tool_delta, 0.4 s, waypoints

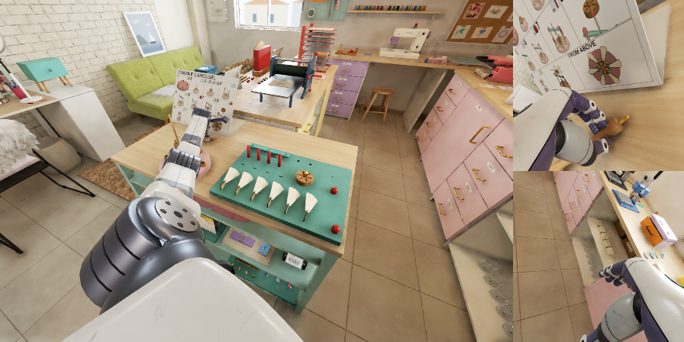R 446 296 104, 0 100 0, 93 0 38, 96, tips 15 -12 123, 21 106 124, 4 106 125, -13 107 122, -28 104 102. L -259 532 847, -11 99 10, 22 12 -97, 9, tips 15 -35 124, 24 -58 125, 7 -58 125, -10 -40 63, -21 -39 57. Head 51 42. Camera 549, 0 67 74, 100 0 0

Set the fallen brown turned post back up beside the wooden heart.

R500500500 L500499496500500500491t502486495i499506497m500506497r500500495l501500497
